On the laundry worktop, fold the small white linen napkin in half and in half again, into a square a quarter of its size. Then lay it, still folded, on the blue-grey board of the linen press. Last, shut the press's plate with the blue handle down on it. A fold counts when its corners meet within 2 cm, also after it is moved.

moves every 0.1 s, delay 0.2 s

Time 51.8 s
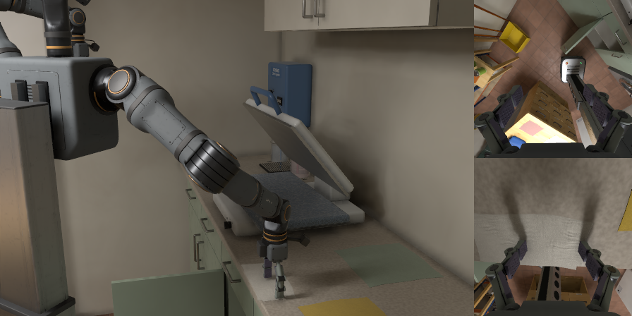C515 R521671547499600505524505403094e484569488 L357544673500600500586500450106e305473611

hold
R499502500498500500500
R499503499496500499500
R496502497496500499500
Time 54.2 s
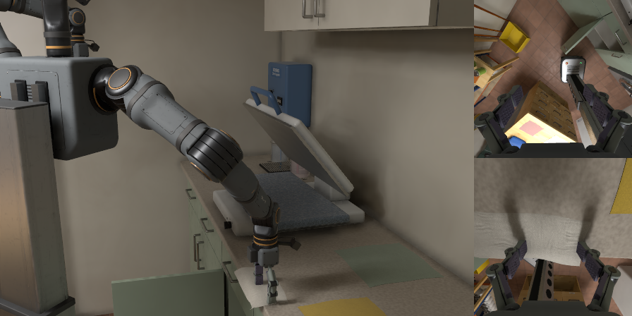C515 R515672540500600501528501404094e486562485 L357544673500600500586500450106e305473611

R498486502
R495480513
R492479524
R490480530
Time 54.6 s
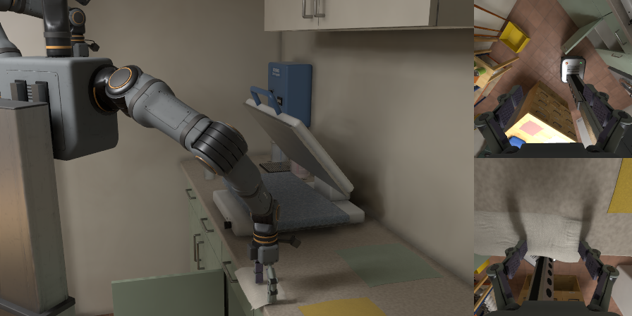C515 R515669541501600500528500404093e490556487 L357544673500600500586500450106e306473611

R490482529
R493487519
R496493509
hold
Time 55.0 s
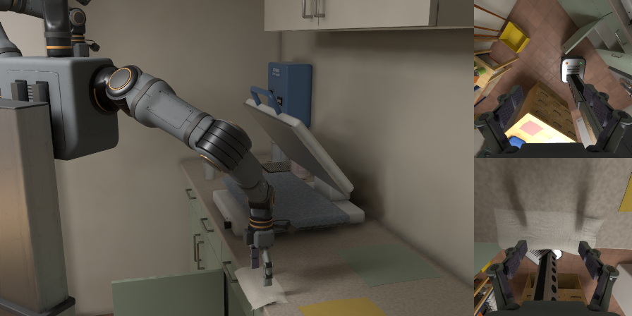C515 R512663551500600500528500404093e490559488 L357544673500600500586500450106e305473611

hold
hold
R499498497496498499467
R499496494491497497500
